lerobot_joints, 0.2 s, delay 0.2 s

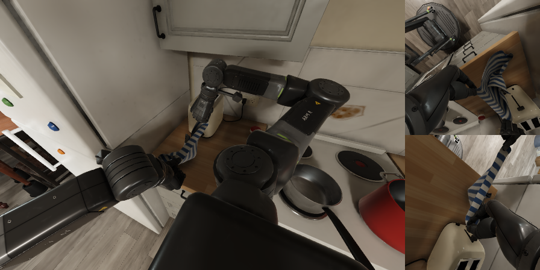R joints 78 119 -67 123 98 -81 -74, 214 -547 211, 12 -61 -78, 31 77 -56, 0, tips 15 40 125, 20 52 126, 7 45 63, -10 43 56, -22 42 51. L joints 86 -14 -85 106 -111 69 36, 215 -297 200, 7 -94 -33, 2 -33 94, 0, tips 11 -43 125, 17 -54 126, 6 -45 63, -10 -43 56, -22 -42 51. Torso joints 380. Camera 24 -81 566, 31 -68 -67, -91 -41 0
{"right_j1.pos": 77.7, "right_j2.pos": 118.7, "right_j3.pos": -66.6, "right_j4.pos": 122.8, "right_j5.pos": 98.5, "right_j6.pos": -81.2, "right_j7.pos": -73.5, "right_grip.pos": 0, "right_thumb_x.pos": 14.9, "right_thumb_y.pos": 39.6, "right_thumb_z.pos": 124.7, "right_index_x.pos": 19.8, "right_index_y.pos": 52.2, "right_index_z.pos": 126.1, "right_middle_x.pos": 6.7, "right_middle_y.pos": 44.9, "right_middle_z.pos": 63.0, "right_ring_x.pos": -10.1, "right_ring_y.pos": 43.4, "right_ring_z.pos": 55.7, "right_little_x.pos": -21.8, "right_little_y.pos": 41.7, "right_little_z.pos": 51.0, "left_j1.pos": 86.5, "left_j2.pos": -14.1, "left_j3.pos": -84.8, "left_j4.pos": 106.1, "left_j5.pos": -111.0, "left_j6.pos": 69.0, "left_j7.pos": 36.4, "left_grip.pos": 0, "left_thumb_x.pos": 11.4, "left_thumb_y.pos": -43.4, "left_thumb_z.pos": 125.2, "left_index_x.pos": 16.5, "left_index_y.pos": -53.6, "left_index_z.pos": 126.1, "left_middle_x.pos": 6.1, "left_middle_y.pos": -45.0, "left_middle_z.pos": 63.1, "left_ring_x.pos": -10.0, "left_ring_y.pos": -42.9, "left_ring_z.pos": 55.9, "left_little_x.pos": -22.0, "left_little_y.pos": -42.1, "left_little_z.pos": 50.9, "t1.pos": 380.5}

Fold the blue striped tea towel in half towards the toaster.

{"right_j1.pos": 77.9, "right_j2.pos": 108.7, "right_j3.pos": -53.8, "right_j4.pos": 119.6, "right_j5.pos": 91.9, "right_j6.pos": -88.6, "right_j7.pos": -65.2, "right_grip.pos": 0, "right_thumb_x.pos": 16.8, "right_thumb_y.pos": 56.4, "right_thumb_z.pos": 118.4, "right_index_x.pos": 19.2, "right_index_y.pos": 35.5, "right_index_z.pos": 119.2, "right_middle_x.pos": 6.7, "right_middle_y.pos": 44.9, "right_middle_z.pos": 63.0, "right_ring_x.pos": -10.2, "right_ring_y.pos": 43.7, "right_ring_z.pos": 55.4, "right_little_x.pos": -21.4, "right_little_y.pos": 41.7, "right_little_z.pos": 51.1, "left_j1.pos": 105.5, "left_j2.pos": -8.4, "left_j3.pos": -85.8, "left_j4.pos": 101.8, "left_j5.pos": -95.8, "left_j6.pos": 55.7, "left_j7.pos": 36.4, "left_grip.pos": 0, "left_thumb_x.pos": 16.7, "left_thumb_y.pos": -61.9, "left_thumb_z.pos": 118.5, "left_index_x.pos": 19.1, "left_index_y.pos": -36.5, "left_index_z.pos": 119.3, "left_middle_x.pos": 6.2, "left_middle_y.pos": -44.2, "left_middle_z.pos": 63.6, "left_ring_x.pos": -10.4, "left_ring_y.pos": -42.5, "left_ring_z.pos": 55.8, "left_little_x.pos": -21.4, "left_little_y.pos": -41.5, "left_little_z.pos": 51.0, "t1.pos": 376.5}
